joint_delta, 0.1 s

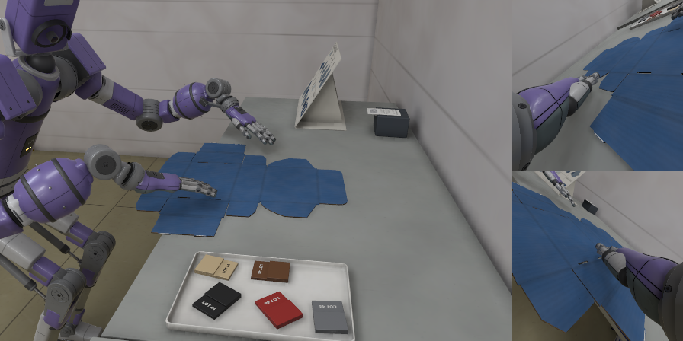R joints 57 53 -22 123 52 -60 12, 528 -177 776, 20 14 -97, 83 50 24, 29, tips 56 104 75, 27 144 97, 4 152 103, -18 145 97. L joints 71 38 -11 91 62 -73 -15, 627 257 783, 12 -18 -98, -86 47 -19, 29, tips 56 -104 75, 27 -144 97, 4 -152 104, -18 -145 97. Torso joints 260. Base. Camera 849 -1053 1300, -13 90 -41, 99 14 1

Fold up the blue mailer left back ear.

R462497476520495586407501t500500500i500499500m500501499r500500500 L579460483307595534245501t500501500i500501500m500498498r500501501 B500500500
